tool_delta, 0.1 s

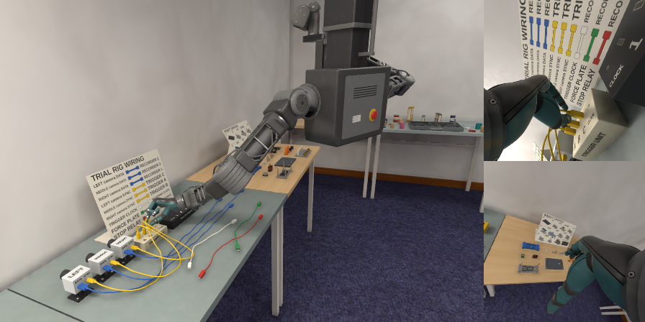R 431 129 1688, 0 100 0, -60 0 80, 96, tips 15 -12 123, 21 106 124, 4 106 125, -13 107 122. L -405 597 1090, -60 61 -51, 80 44 -41, 3, tips 14 -34 124, 16 -60 126, 6 -44 72, -10 -41 62. Base. Camera 681, -1 30 95, 100 4 0

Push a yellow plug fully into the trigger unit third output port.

R500500500 L501501499500500500507t501505501i499496499m500501502r500500503 B500500500
